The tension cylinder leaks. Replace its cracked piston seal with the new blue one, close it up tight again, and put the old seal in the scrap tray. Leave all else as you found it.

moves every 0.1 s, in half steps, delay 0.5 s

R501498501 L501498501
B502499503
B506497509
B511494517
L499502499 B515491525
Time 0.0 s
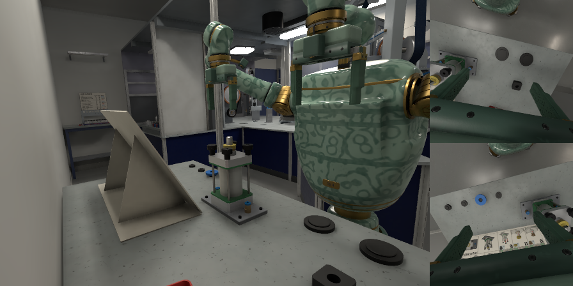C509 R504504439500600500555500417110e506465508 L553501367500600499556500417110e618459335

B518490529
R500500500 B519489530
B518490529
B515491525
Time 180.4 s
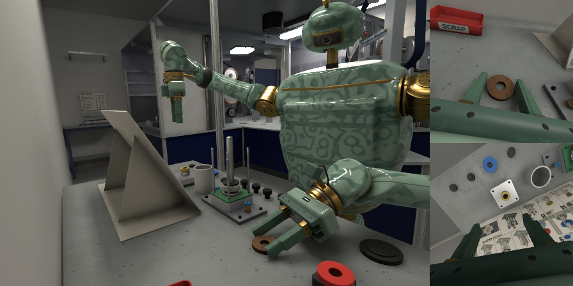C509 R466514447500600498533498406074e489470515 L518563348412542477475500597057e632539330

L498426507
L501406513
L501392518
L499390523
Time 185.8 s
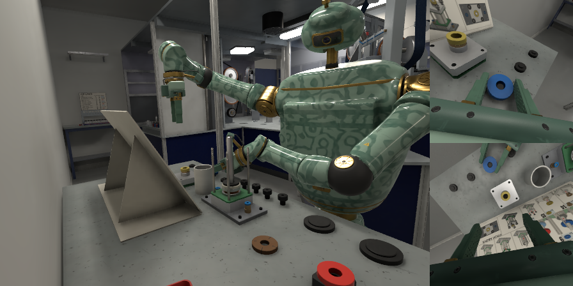C509 R466514447500600498533498406074e489470515 L491560459417543536540500592045e574542376

L512394462500498500500
L518400448500496500500
L527416432500494500500e511462450
L533430418500492500500e522472442
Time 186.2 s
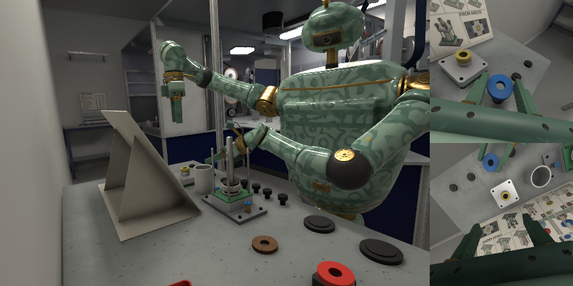C509 R466514447500600498533498406074e489470515 L492544456417543536540500592045e571534372

L538448405500490500500e534480431
L543466401500490500500e544486427
L546482396500488500500e557494423
L546490396500488500500e565498426
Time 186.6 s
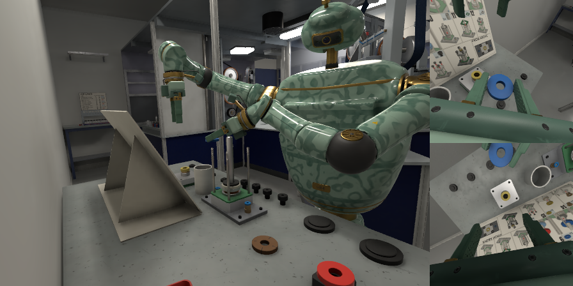C509 R466514447500600498533498406074e489470515 L495523447417543535539500592045e570523364

L546494393500488500500e572500431
L546496393499488499500e579502433
L546496393499488499500
L545496399500488500500
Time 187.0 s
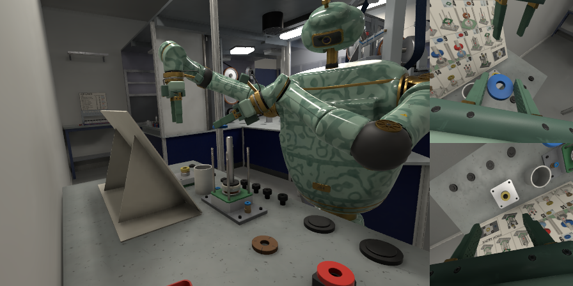C509 R466514447500600498533498406074e489470515 L503513428414542530533500595045e579520349

L536498418500490500500
L525500442
L513500469500496497500
L505500490
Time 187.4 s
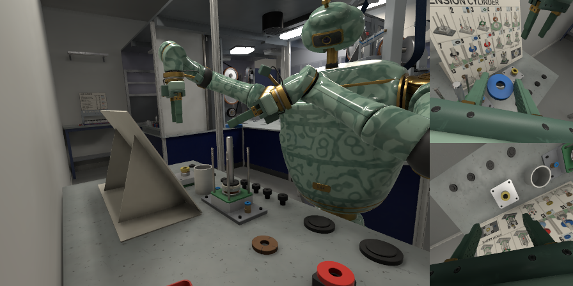C509 R466514447500600498533498406074e489470515 L512512406412542522525500597045e595520335

hold
hold
L480500502
L457500507
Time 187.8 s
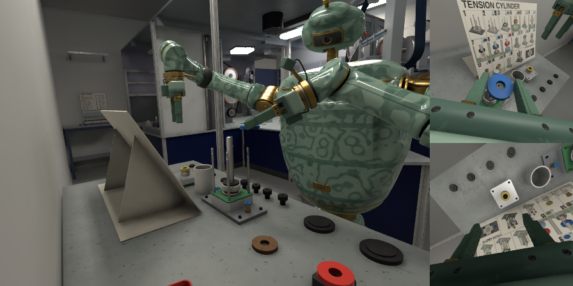C509 R466514447500600498533498406074e489470515 L519512390411542518519500598045e607520328

L440502512
L439506513
L457514509500500503500e472522523
L480522505
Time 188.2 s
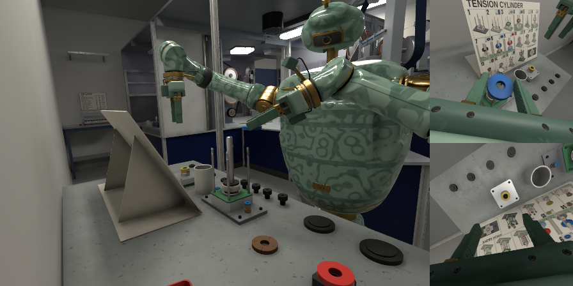C509 R466514447500600498533498406074e489470515 L519512390411543517519500598045e607519328

L493524501
L499520501
L501516501
L503514500
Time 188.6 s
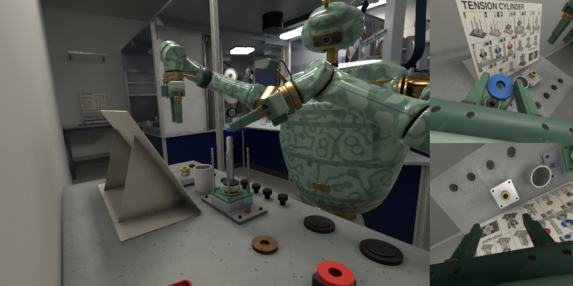C509 R466514447500600498533498406074e489470515 L507513392412543517519500598045e598521333

L501508499
L500502500
hold
L501500501
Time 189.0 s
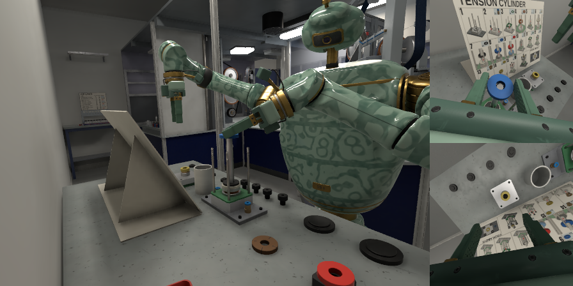C509 R466514447500600498533498406074e489470515 L505517392411543517519500598045e599525334

L501502501
L501516501
L500530500
L500540500
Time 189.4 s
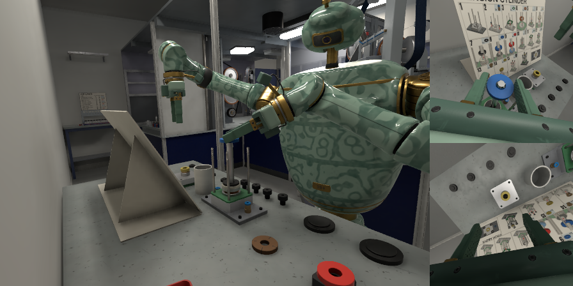C509 R466514447500600498533498406074e489470515 L505519392411543517519500598047e599526334

L501544501
L501548501
L500548500e517536509
L500548500e517536509
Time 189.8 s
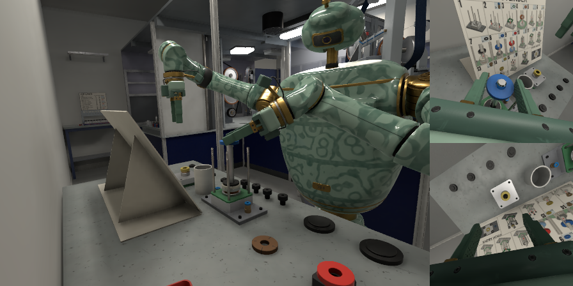C509 R466514447500600498533498406074e489470515 L505522392411543517518500598047e600528335

L501546501e517532509
L501544501e517528509
L501540501e515524508
L501532501e511518506
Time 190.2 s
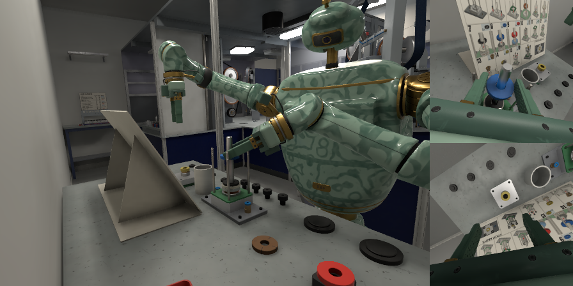C509 R466514447500600498533498406074e489470515 L505532392411543517518500598048e603535336

L500522500e507512505
L500516500e507508505
L500512500500502500500e506508503
L501508501e503506503
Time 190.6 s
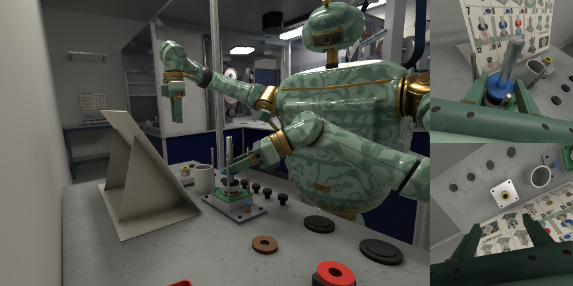C509 R466513447500600498533498406074e489470515 L505541392411542517518500598048e607540338

hold
hold
L500504500500500497510
hold
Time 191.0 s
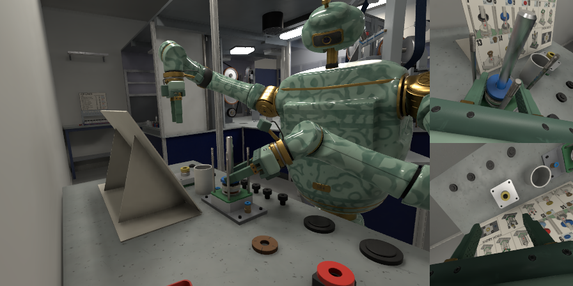C509 R466513447500600498533498406074e489470515 L505545392411542517518500598048e608542339

hold
L501498501
L508496500
L523496498
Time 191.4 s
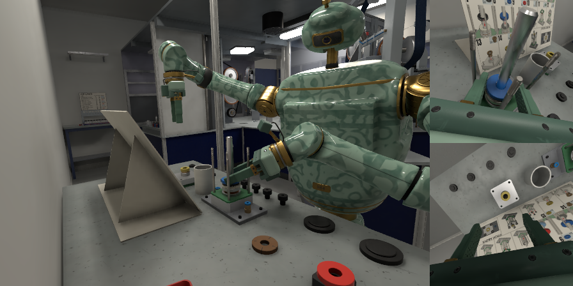C509 R466514447500600498533498406074e489470515 L505545392411542518519499598056e608543339

L544496492
L567498487
L579498482500498500507
L582500474500496500500
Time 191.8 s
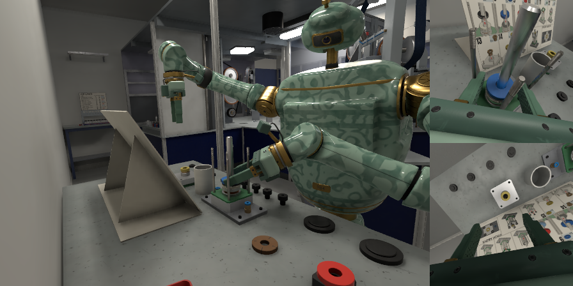C509 R466514447500600498533498406074e489470515 L505546392411543517519499598058e608543339

L574502454500490500500
L560506426500480500500
L547508406500474500500
L540512396499470499500e582484492
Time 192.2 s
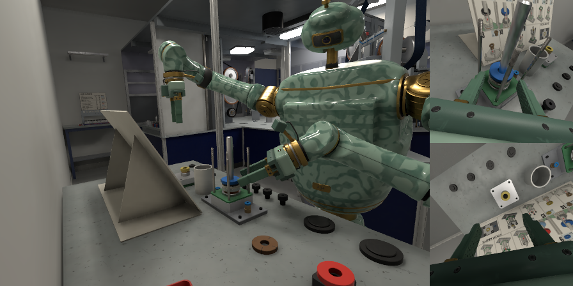C509 R466514447500600498533498406074e489470515 L518545390411543517518499598065e619543335

L539510394499470499500e577484498
L539510394500468500500e572480499
L540510393499468501500
L540510393499468501500
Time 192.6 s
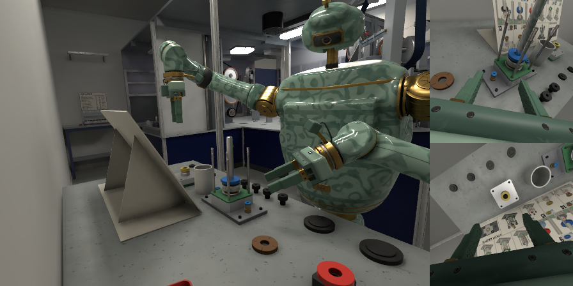C509 R466514447500600498533498406074e489470515 L530546376410543506506499600065e637540330

L540510396499470499500
L541510397499470499500
L536508412500474500500
L526506433500480500500
